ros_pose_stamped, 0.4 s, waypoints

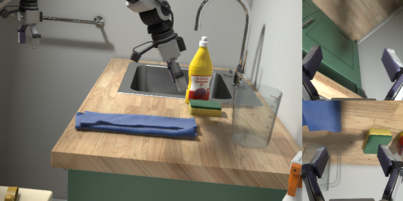R 710 -380 110, 33 -25 -91, 58 81 -1, 82. L 564 248 107, 0 0 -100, 0 100 0, 96. Camera -123 -1124 412, 66 68 -31, 73 -68 9
right_pose: {position: {x: 0.7099, y: -0.3796, z: 0.1100}, orientation: {x: 0.297, y: 0.932, z: -0.069, w: 0.199}}
right_gripper: {position: 0.0816}
left_pose: {position: {x: 0.5635, y: 0.2483, z: 0.1072}, orientation: {x: 0.000, y: -1.000, z: -0.001, w: 0.002}}
left_gripper: {position: 0.0960}

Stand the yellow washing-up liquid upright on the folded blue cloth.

right_pose: {position: {x: 0.7571, y: -0.3012, z: 0.1239}, orientation: {x: 0.287, y: 0.857, z: -0.132, w: 0.407}}
left_pose: {position: {x: 0.5635, y: 0.2488, z: 0.1072}, orientation: {x: 0.000, y: -1.000, z: -0.001, w: 0.001}}
